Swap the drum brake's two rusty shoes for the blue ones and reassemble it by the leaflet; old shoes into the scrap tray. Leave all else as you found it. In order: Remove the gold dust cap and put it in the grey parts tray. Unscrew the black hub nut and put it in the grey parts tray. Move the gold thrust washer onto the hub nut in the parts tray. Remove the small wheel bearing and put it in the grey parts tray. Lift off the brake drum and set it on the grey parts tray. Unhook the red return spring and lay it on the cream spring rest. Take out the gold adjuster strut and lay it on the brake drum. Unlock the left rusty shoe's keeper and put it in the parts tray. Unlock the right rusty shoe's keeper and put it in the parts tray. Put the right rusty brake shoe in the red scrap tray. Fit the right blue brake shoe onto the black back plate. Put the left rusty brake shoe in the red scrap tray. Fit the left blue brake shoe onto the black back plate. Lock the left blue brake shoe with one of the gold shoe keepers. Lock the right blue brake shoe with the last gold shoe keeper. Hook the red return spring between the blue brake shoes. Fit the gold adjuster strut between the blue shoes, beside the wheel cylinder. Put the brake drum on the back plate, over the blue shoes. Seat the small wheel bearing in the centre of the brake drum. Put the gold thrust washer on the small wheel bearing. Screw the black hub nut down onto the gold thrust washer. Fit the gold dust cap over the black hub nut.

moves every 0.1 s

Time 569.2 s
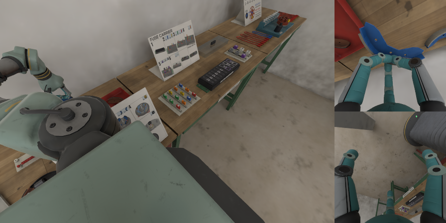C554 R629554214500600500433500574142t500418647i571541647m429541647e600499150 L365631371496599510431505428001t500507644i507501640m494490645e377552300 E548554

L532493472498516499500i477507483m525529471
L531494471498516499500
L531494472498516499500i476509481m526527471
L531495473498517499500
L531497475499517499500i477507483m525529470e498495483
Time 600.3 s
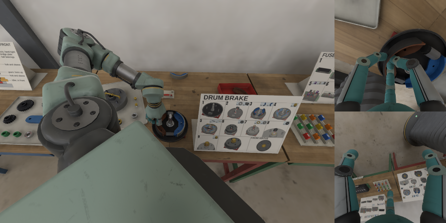C554 R628553214500600500433500575142t500418647i571541647m429541647e599498150 L484647342500600500554500584000t500505646i514492647m496499645e424556357 E548554

Lt500475481i465520471m531517470
Lt500481487i472516479m525514479
Li472516480
hold
Li472516479m525514478
Lt500481486i471517478
Lt500480486i470517477m526515476
L499497499m527515476
L500495499t500477483i467519473m530516472
L500493500t500475481i465520470m531517469
L500491500t500474480i464521468m533518467
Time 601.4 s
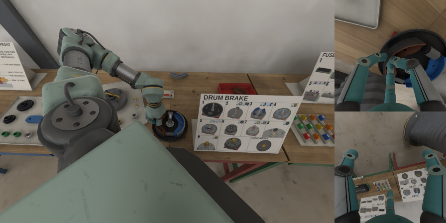C554 R628553214500600500433500575142t500418647i571541647m429541647e599498149 L484646342500600500554500584000t500504645i513492646m497499645e423556357 E548554

L499490499
L499491499
L499492499
L500493500
L500492500
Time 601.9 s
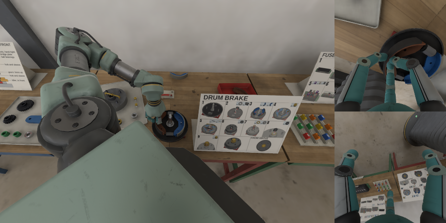C554 R628553214500600500433500575142t500418647i571541647m429541647e599498149 L484644342500600500554500584000t500504645i513492646m497499645e422555356 E548554

L499492500
L499494499
hold
hold
hold
L499494500
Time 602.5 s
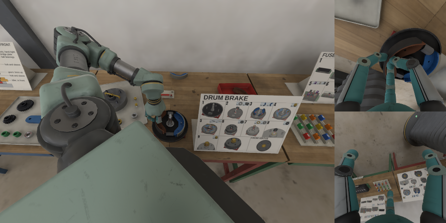C554 R628553214500600500433500575142t500418647i571541647m429541647e599498149 L484642342500600500554500584000t500504645i513492646m497499645e421554356 E548554

L498490500
L497486500
L497486499
L497486500
L498487500
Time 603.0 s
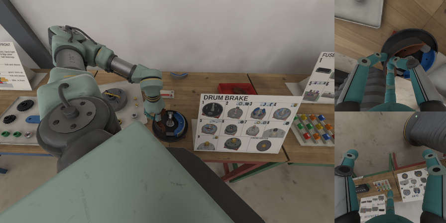C554 R628553213500600500433500575142t500418647i571541647m429541647e599498149 L484637342500600500554500584000t500504645i513492646m497499645e419553355 E548554

L498490500
hold
hold
hold
L499494507
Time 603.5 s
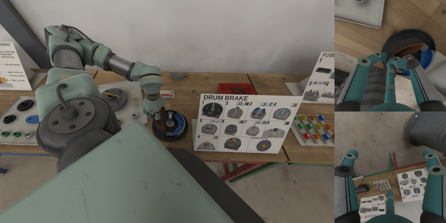C554 R628553214500600500433500575142t500418647i571541647m429541647e599498149 L483635342500600500554500584000t500504645i513492646m497499645e418552354 E548554

L498490516
L498486528
L499484536
L502484542
L505486545
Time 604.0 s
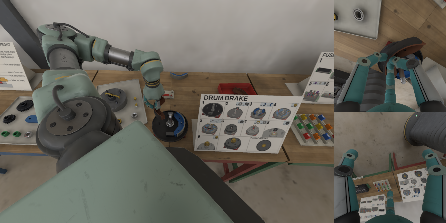C554 R628553214500600500433500575142t500418647i571541647m429541647e599498149 L483630357500600499554500584000t500504645i513492646m497499645e416551353 E548554

L510489546501498500500
L515492545501496500500
L522493540501494500500e528494516
L528495535500494500500
L534496528501494500500
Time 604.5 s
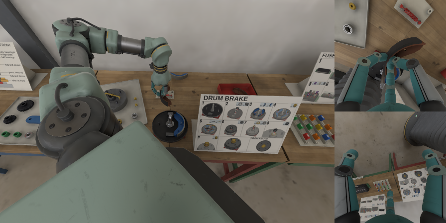C554 R628553213500600500433500575142t500418647i571541647m429541647e599499149 L492628375500600499548501588000t500504645i513492646m497499645e425550358 E548554

L539498523501494500500
L542498520501494499500
L544498519500494499500
L545498518500494499500
L545498516501494500500e550499511
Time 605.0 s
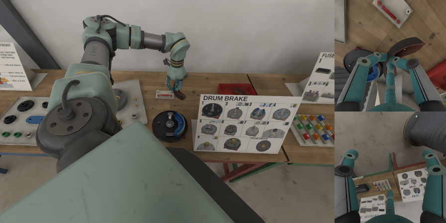C554 R628553213500600500433500575142t500418647i571541647m429541647e599499149 L511628384500600499540501592000t500504645i513492646m497499645e444550364 E548554

L544498515501495500500
L541497515501495500500
L534497513501494500500
L525496509500494499500
L513497505
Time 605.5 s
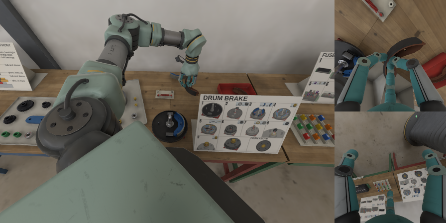C554 R628553213500600500433500575142t500418647i571541647m429541647e598499149 L527627390500600500532500595000t500504645i513492646m497499645e461550367 E548554

hold
L500498500
L499498499501500500500
hold
hold
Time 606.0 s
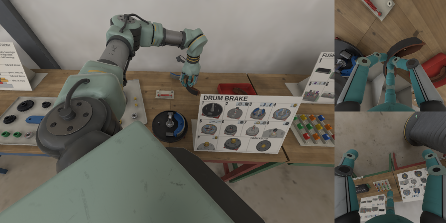C554 R628553213500600500433500575142t500418647i571541647m429541647e598499149 L528627391500600500531500595000t500504645i513492646m497499645e463550367 E548554

hold
L498498499
L496498500 B500500498
L494498500500499500500 B500500497
L493498500 B501500496
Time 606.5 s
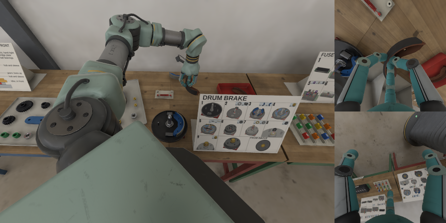C554 R628553213500600500433500575142t500418647i571541647m429541647e598499149 L526627391500600500531500595000t500504645i513492646m497499645e462550367 E548554

L492498500500498500500 B501500495
L491498500 B501500493
L488498500500498500500 B501499492
L486498500500498500500 B501499491
L484498500500498500500 B501500490
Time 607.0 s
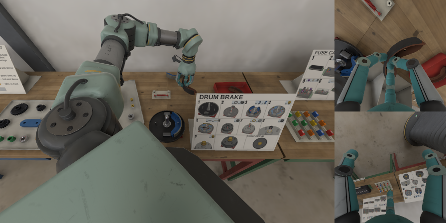C554 R628553213500600500433500575142t500418647i571541647m429541647e599499149 L522627391500600500528500596000t500504645i513492646m497499645e458550366 E548554

L483497500500498500500 B501500489
L480498502500497499500 B501500488
L479498501500497500500 B502499487
L478498501500496500500 B502499485
L478498500500496500500 B502499484
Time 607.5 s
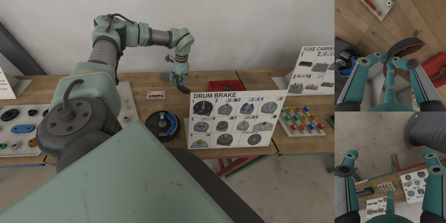C554 R628553213500600500433500575142t500418647i571541647m429541647e599499149 L513627392500600500523500597000t500504645i513492646m497499645e450550365 E548554

L476498500500496500500 B502500484
L474498500500496500500 B502500483
L471498500500496500500 B502499482
L470498500500496500500 B502499481
L470498499500495500500 B503499480
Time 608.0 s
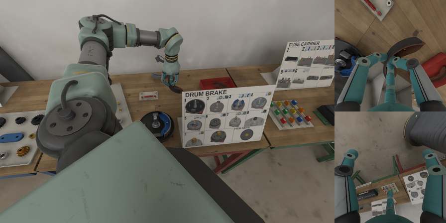C554 R628553213500600500433500575142t500418647i571541647m429541647e599499149 L502627393500600500517500598000t500504645i513492646m497499645e440550363 E548554

L470498498500495500500 B503499479
L468498498500495500500 B503499479
L467498497500495500500 B502500478
L465498496500495500500 B503500477
L464498496500494500500 B503499477
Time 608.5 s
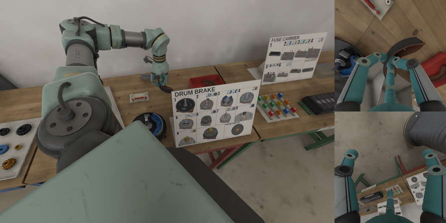C554 R628553213500600500433500575142t500418647i571541647m429541647e599499150 L487627392500600500509500600000t500504645i513492646m497499645e427550359 E548554

L464498496500494500500 B503499477
L464498495500494500500 B503499476
L464497494500494500500 B503499475
L463498493500494500500 B503499475
L463498492500494500500 B503499475
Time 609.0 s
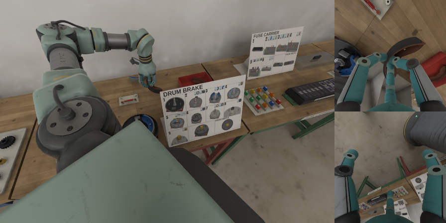C554 R628553213500600500433500575142t500418647i571541647m429541647e599499149 L473627391500600500501500600000t500504645i513492646m497499645e416550353 E548554

L461498491500494500500 B503499475
L462498491500494500500 B503499474
L462498490500494500500 B503499474
L463498489500494500500 B503499474
L463498489500494500500e476503477 B503499475
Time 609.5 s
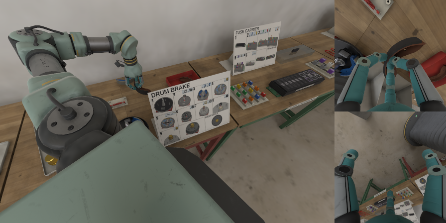C554 R628553213500600500433500575142t500418647i571541647m429541647e600499150 L455627387500600500491500600000t500504645i513492646m497499645e402550343 E548554

L463498488500494500500e476504476 B503499475
L463498487500494500500e478504476 B503499475
L463498487500494500500e478502475 B503499474
L464497486500494500500e480501476 B503499475
L465498486500494501500e481501475 B503499475
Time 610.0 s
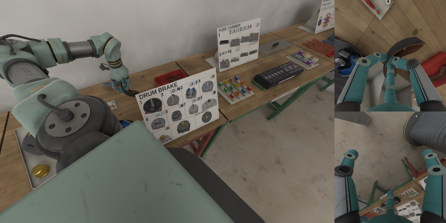C554 R629553214500600500433500575142t500418647i571541647m429541647e600498150 L439627382500600500482500598000t500504645i513492646m497499645e392551331 E548554

L466498485500494501500 B503499476
L467498485500494500500 B503499476
L467499484500494500500 B503499476
L468498484500495500500 B503499477
L470497484500495500500 B503499478
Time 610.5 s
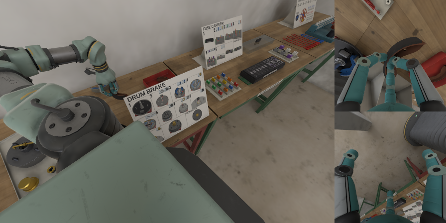C554 R629553214500600500433500575142t500418647i571541647m429541647e600499150 L424628376500600500473500596000t500504645i513492646m497499645e385552320 E548554

L471498484500495500500 B503499478
L472498485501495500500e488502475 B503500479
L473498485501495500500 B502500480
L473498485500495500500 B502499481
L474498484500495500500 B502499481
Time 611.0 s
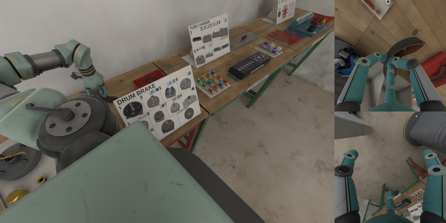C554 R629553214500600500433500575142t500418647i571541647m429541647e600499150 L412628369500600500466500594000t500504645i512492646m497499645e380552309 E548554

L476498484500496500500 B502499482
L479498485500496500500 B502499483
L480498486500496500500 B502499484
L481498487500496500500e494501481 B502500485
L482498487500497500500 B502500486
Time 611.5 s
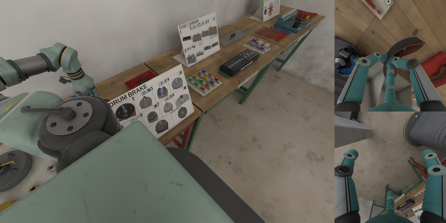C554 R629553214500600500433500575142t500418647i571541647m429541647e599499150 L404628364500600500460500592000t500504645i512492646m497499645e377551302 E548554

L483499488500497500500 B502500487
L484498489500497500500 B502499488
L486498489 B501499489
L488498490500498500500 B501500490
L489498490500498500500 B501500491
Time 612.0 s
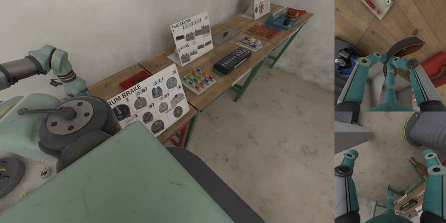C554 R629553214500600500433500575142t500418647i571541647m429541647e599498150 L397627360500600500457500590000t500504645i512492646m497499645e375550295 E548554

L490498492500498500500 B501500493
L492498493 B501500494
L493498494501499500500 B501500495
L495498496501499500500 B500500496
hold
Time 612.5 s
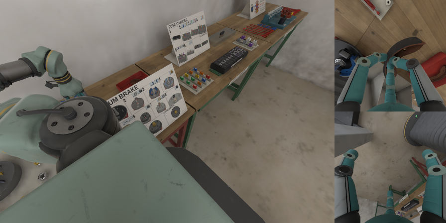C554 R629553214500600500433500575142t500418647i571541647m429541647e599498150 L394627357500600500455500589000t500504645i512492646m497499645e375549292 E548554

L498498497 B500500499
hold
hold
hold
hold
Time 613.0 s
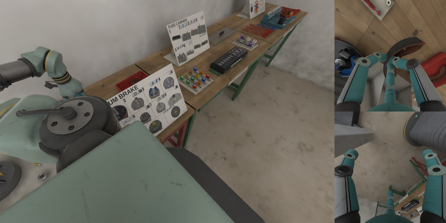C554 R629553214500600500433500575142t500418647i571541647m429541647e599498150 L393627357500600500454500589000t500504645i512492646m497499645e375549291 E548554

hold
hold
B501505500
B504516501
B507526501
B508529501
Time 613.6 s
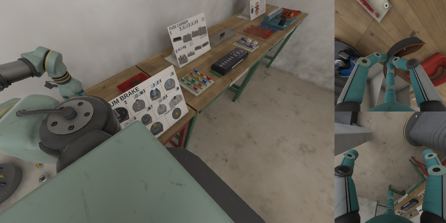C554 R629553214499600501433499575142t500418647i571541647m429541647e598498153 L393626358500600501454499589000t500504645i512492646m497499645e374549294 E548554

B506521501
hold
hold
hold
hold
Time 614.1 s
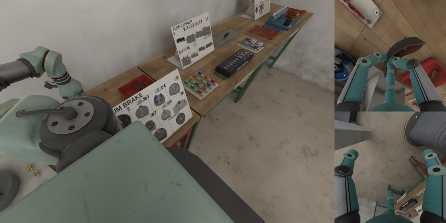C554 R630553212500600500433500575142t500418647i571541647m429541647e600499148 L394627355500600500454500589000t500504645i512492646m497499645e375549289 E548554

hold
hold
hold
hold
hold
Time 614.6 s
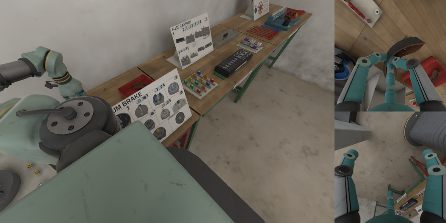C554 R629552214500600500433500574142t500418647i571541647m429541647e600498149 L394627357500600500455500589000t500504645i512492646m497499645e375549291 E548554

hold
hold
hold
L507499506
L515500513
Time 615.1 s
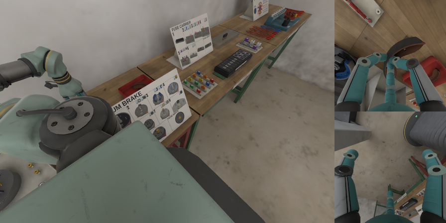C554 R629553214500600500433500575142t500418647i571541647m429541647e599498151 L394627358500600501454499589000t500504645i512492646m497499645e375549293 E548554

L527501522
L535501527
L541500531e513508543
L542500532e515507544
L541500531e517507543
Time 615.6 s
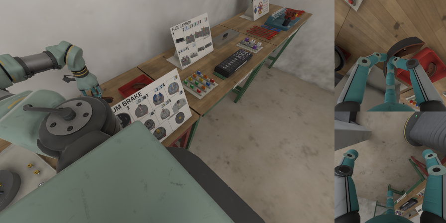C554 R629552214500600500433500575142t500418647i571541647m429541647e599498150 L409628369500600500455500589000t500504645i512492646m497499645e379551307 E548554

L539500529e519505542
L538500529e520504540
L538500530e523502541
L539502529e525501541
L540502529e528500541
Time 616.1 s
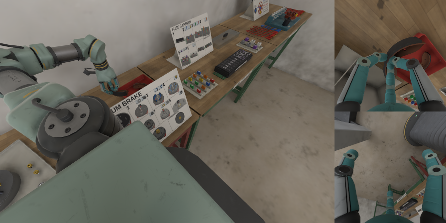C554 R629552214500600500433500575142t500418647i571541647m429541647e599498150 L426629383500600500454500589000t500504645i512492646m497499645e389552326 E548554

L540507527e530500540
L539511525
L537517523
L535522520
L529521516
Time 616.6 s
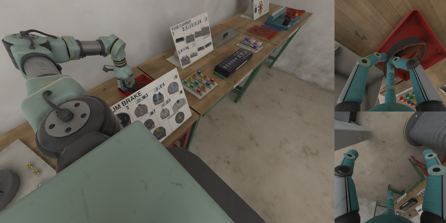C554 R629552214500600500433500575142t500418647i571541647m429541647e599498149 L443635394500600500454500589000t500504645i512492646m497499645e402552342 E548554

L521517511
L511509505500501500500
hold
hold
hold
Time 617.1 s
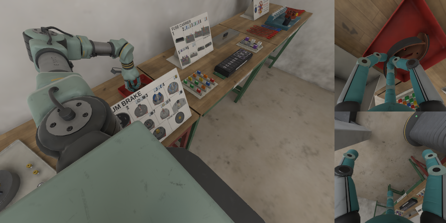C554 R628552213500600500433500575142t500418647i571541647m429541647e598498149 L448640397500600500455500589000t500504645i512492646m497499645e408552347 E548554

hold
hold
hold
L501498499
L501497498
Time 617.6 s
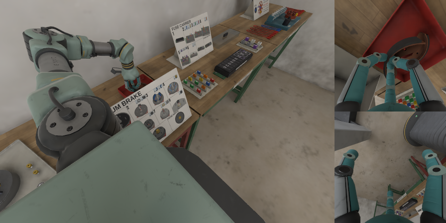C554 R628552214500600500433500575142t500418647i571541647m429541647e599498149 L448640397500600500455500589000t500504645i512492646m497499645e408552347 E548554

hold
hold
hold
L500504498500497500500
L501509497500495500500
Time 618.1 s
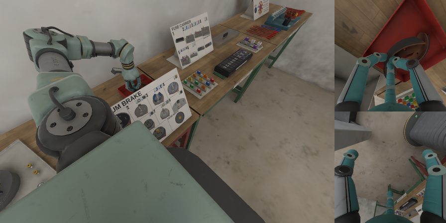C554 R628552214500600500433500575142t500418647i571541647m429541647e599498149 L449641397500600500454500589000t500504645i512492646m497499645e408552347 E548554

L501513496500493500500
L502514496501493500500
L501517497
L500520498e512500509
L499522498
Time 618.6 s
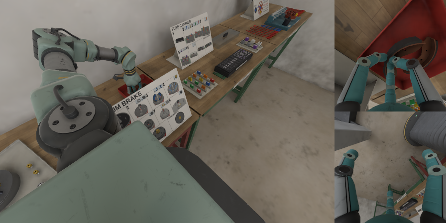C554 R628552213500600500433500575142t500418647i571541647m429541647e599498149 L449650396500600500447500585000t500504645i512492646m497499645e411553349 E548554

L500521498
L500515498
hold
hold
hold
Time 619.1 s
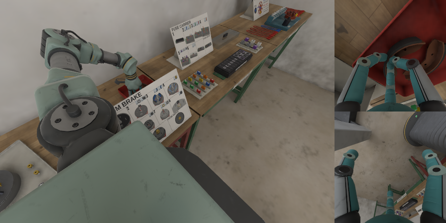C554 R628553213500600500433500575142t500418647i571541647m429541647e599499149 L449656396500600500447500585000t500504645i512492646m497499645e415554352 E548554

hold
hold
L500499499
L500500499
L500500499
L500500499
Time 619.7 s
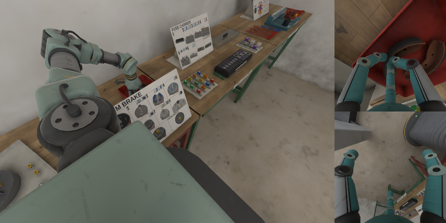C554 R628553213500600500433500575142t500418647i571541647m429541647e599499149 L449656396500600500447500585000t500504645i512492646m497499645e415554352 E548554

L500500499
L500501499
hold
L500501499
hold
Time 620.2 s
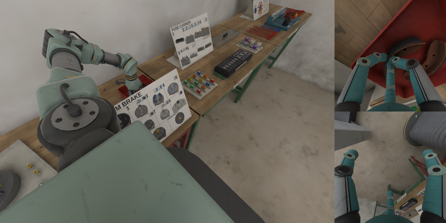C554 R628553213500600500433500575142t500418647i571541647m429541647e599499149 L449658396500600500448500585000t500504645i512492646m497499645e416555352 E548554

L499500499
L499500499
hold
L500500498
L500500498
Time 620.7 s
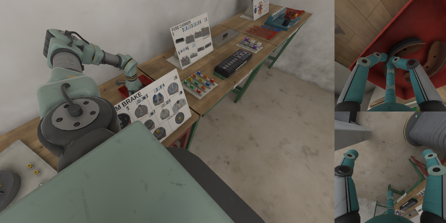C554 R628553213500600500433500575142t500418647i571541647m429541647e599499149 L449659396500600500448500585000t500504645i512492646m497499645e416555352 E548554

L500501498
L500501499
L500498499
hold
hold
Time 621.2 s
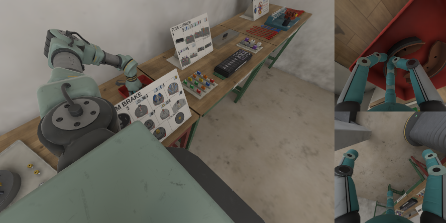C554 R628553214500600500433500575142t500418647i571541647m429541647e599499149 L449659396500600500448500585000t500504645i512492646m497499645e416555353 E548554

hold
hold
hold
L499497499m532517467
Lt500482486i471518477m525513477
Lt500499496i488508492m506502493
